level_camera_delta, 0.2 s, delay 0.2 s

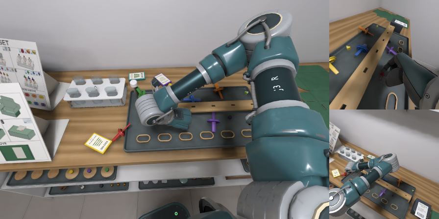R 58 508 333, -2 94 34, 100 0 5, 4, tips 15 32 125, 16 58 126, 7 44 69, -10 41 61, -21 40 55. Base. Head -21 53. Camera 1443, 0 80 60, 100 0 0

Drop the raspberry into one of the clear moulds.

R491491497500492500496t500507498i501493497m500500500r500500500l500500500 B500500500
